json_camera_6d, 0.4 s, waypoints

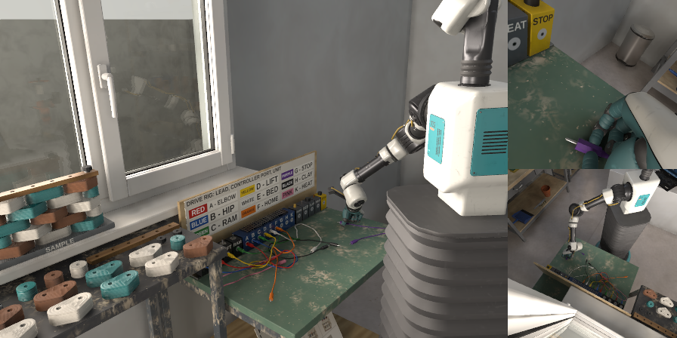R 389 242 1782, -21 88 42, 47 -28 83, 0, tips 18 34 106, 19 56 107, 6 43 69, -10 40 61, -21 40 56. Base. Camera 783, -4 -95 -30
{"arm": {"position": [0.389, 0.242, 1.782], "rotation": [-0.855, -0.375, 0.358, 0.473, -0.284, 0.834], "gripper": 0.000, "thumb": [0.018, 0.034, 0.106], "index": [0.019, 0.056, 0.107], "middle": [0.006, 0.043, 0.069], "ring": [-0.010, 0.040, 0.061], "little": [-0.021, 0.040, 0.056]}, "base": [0.000, 0.000, 0.000]}

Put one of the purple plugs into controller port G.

{"arm": {"position": [0.411, 0.241, 1.770], "rotation": [-0.856, -0.374, 0.358, 0.473, -0.284, 0.834], "gripper": 0.000, "thumb": [0.019, 0.041, 0.101], "index": [0.021, 0.046, 0.102], "middle": [0.006, 0.043, 0.064], "ring": [-0.010, 0.041, 0.057], "little": [-0.021, 0.041, 0.052]}, "base": [0.000, 0.000, 0.000]}
